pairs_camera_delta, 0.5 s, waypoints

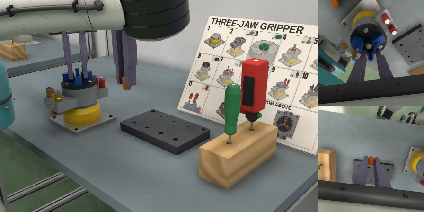R -70 -58 767, 3 93 36, -70 -24 67, 17. L -217 -84 960, 12 99 -2, 97 -11 21, 26. Base. Camera 414, -3 -93 -37

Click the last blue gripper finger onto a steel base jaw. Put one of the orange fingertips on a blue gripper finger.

R: position x=+0 y=+0 z=+0 grip=-16 | L: position x=-6 y=-62 z=-21 rotation rx=+0.0 ry=+0.2 rz=-0.5 | base forward=+0 left=+0 turn_left=+0.0
